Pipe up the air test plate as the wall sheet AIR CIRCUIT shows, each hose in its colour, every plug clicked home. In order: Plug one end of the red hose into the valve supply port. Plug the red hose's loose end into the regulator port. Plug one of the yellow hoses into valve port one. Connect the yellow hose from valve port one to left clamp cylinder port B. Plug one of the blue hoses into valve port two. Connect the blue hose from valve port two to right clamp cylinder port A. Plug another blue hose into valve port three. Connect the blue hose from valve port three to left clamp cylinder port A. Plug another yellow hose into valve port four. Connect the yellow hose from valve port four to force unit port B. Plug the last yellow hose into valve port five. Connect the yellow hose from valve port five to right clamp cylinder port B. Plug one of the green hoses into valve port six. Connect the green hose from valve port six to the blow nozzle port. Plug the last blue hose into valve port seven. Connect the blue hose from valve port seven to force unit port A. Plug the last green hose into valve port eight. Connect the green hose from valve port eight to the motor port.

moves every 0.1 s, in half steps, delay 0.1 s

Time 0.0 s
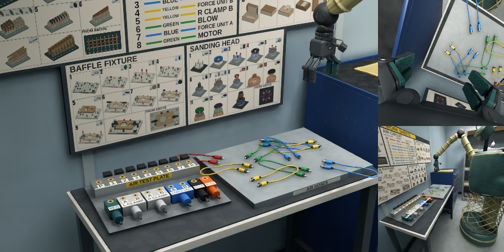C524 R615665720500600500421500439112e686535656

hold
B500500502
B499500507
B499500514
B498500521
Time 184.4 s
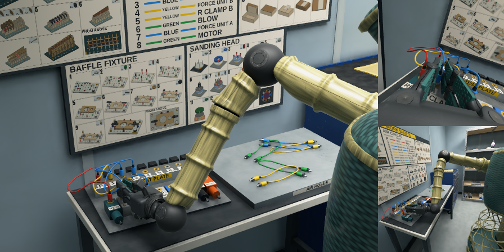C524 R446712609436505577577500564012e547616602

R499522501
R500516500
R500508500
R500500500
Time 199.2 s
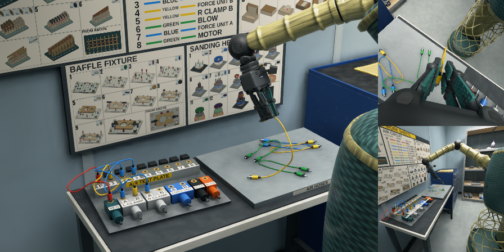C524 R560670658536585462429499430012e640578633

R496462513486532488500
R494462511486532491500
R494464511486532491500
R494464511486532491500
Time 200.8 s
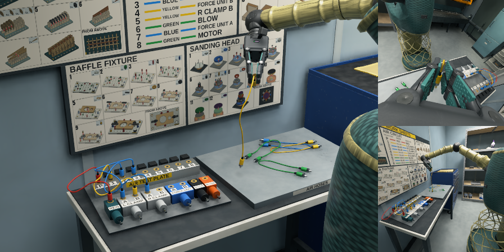C524 R547642668481551416402499521012e644584637

R470484495486532505500e540506504
R469488494484532507500
R469490494486534508500
R469494494486534508500
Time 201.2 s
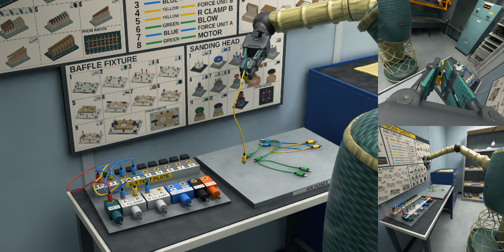C524 R541639667460540418410499544012e652585637

R468494489487534510500
R465498489489534508500
R466500491490534510500
R466500491488534511500
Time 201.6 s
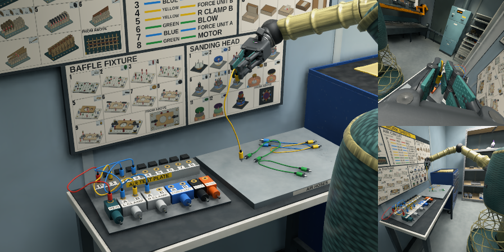C524 R534638666438529427424500565012e660586637

R466502491490532513500
R466504491491530511500
R466506491493528510500
R469506491494524508500
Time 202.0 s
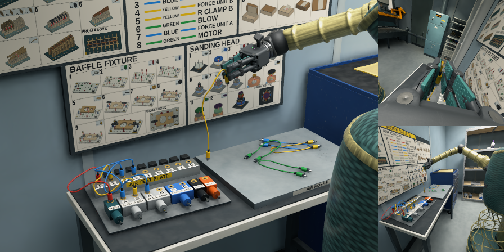C524 R526639664421518441440500580012e668589637

R473506490496522510500
R476506492497518508500
R479508493497516506500
R483506491499512504500
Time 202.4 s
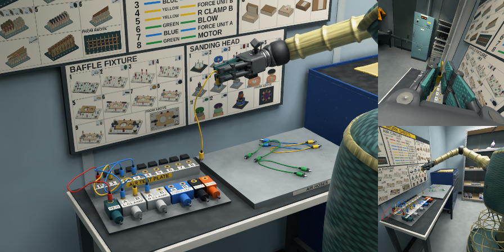C524 R521640663412511453453500588012e671592638

R487506493499508504500
R489506494500506503500
R492506497499504501500
R494504497
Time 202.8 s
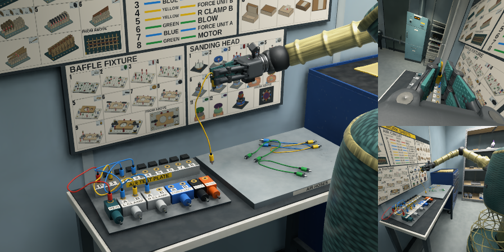C524 R518642662409509459458500591012e672595639

hold
hold
hold
hold
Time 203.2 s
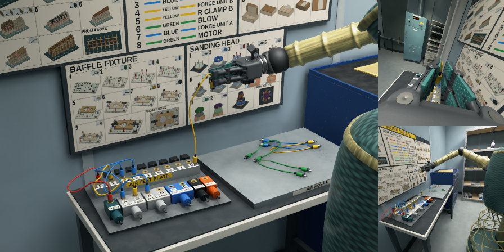C524 R518642662409508459459500591012e672595639

hold
hold
hold
hold
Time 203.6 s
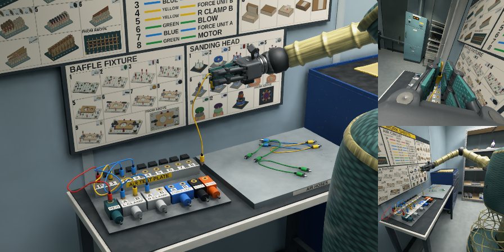C524 R518642662409508459459500591012e672595639

hold
hold
hold
hold
